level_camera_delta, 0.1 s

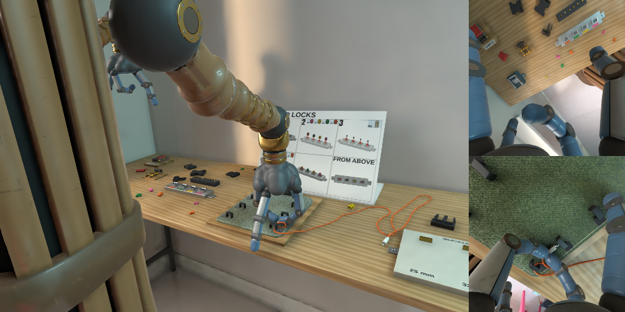R 92 403 726, 3 100 4, 82 0 -57, 1, tips 0 -10 162, 129 0 170, 0 10 162, -129 0 170. L -400 75 1119, 0 100 0, 93 0 -36, 195, tips 0 110 179, 144 0 159, 0 -110 179, 26 0 114. Base. Camera 419, -2 27 96, 100 8 0

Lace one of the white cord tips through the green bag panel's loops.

R500500501500500500499t500502498i500500500m499498499r500500500 L500500500500500500500t500500500i502500499r500500500 B500500500
